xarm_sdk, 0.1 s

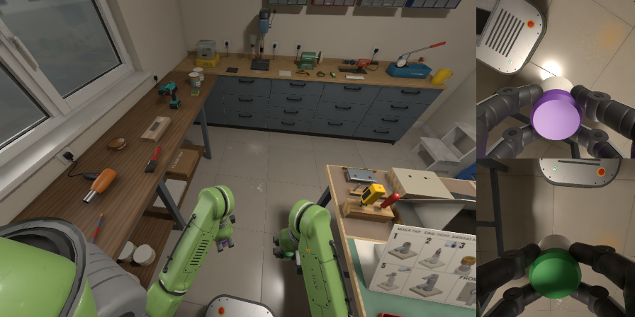R 319 -114 191, 0 0 -100, -10 99 0, 22, tips 19 -19 145, 18 19 146, -18 17 146, -18 -18 146. L 319 115 191, 0 0 -100, 86 51 0, 22, tips 18 19 146, 18 -18 145, -18 -17 145, -18 18 145. Base. Head 11 47. Camera 108 17 849, 67 13 -73, 19 -98 0
right.set_servo_cartesian([319.1, -114.1, 190.8, 179.8, 0.2, -174.2])
right.set_gripper_position(151)
right.move_thumb(18.8, -19.4, 145.4)
right.move_index(18.4, 19.0, 145.5)
right.move_middle(-18.4, 17.4, 145.5)
right.move_ring(-18.4, -18.0, 145.7)
left.set_servo_cartesian([319.1, 115.5, 191.0, -179.9, 0.0, 120.9])
left.set_gripper_position(147)
left.move_thumb(18.3, 19.4, 145.5)
left.move_index(18.4, -18.3, 145.2)
left.move_middle(-18.4, -17.2, 145.1)
left.move_ring(-18.4, 18.0, 145.4)
base.move(0.0, 0.0, 0.0)
head.move(11.1, 47.0)

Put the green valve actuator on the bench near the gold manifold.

right.set_servo_cartesian([319.6, -113.9, 190.9, 179.8, 0.2, -174.2])
right.set_gripper_position(51)
right.move_thumb(17.6, -1.6, 137.5)
right.move_index(22.4, -7.0, 133.5)
right.move_middle(-14.4, -5.6, 135.5)
right.move_ring(-14.4, 5.0, 135.2)
left.set_servo_cartesian([319.5, 115.7, 191.0, -179.9, 0.0, 120.9])
left.set_gripper_position(45)
left.move_thumb(17.2, 4.1, 139.4)
left.move_index(23.4, 6.7, 133.2)
left.move_middle(-13.4, 4.9, 135.0)
left.move_ring(-13.4, -6.5, 133.4)
base.move(58.4, 23.8, -5.0)
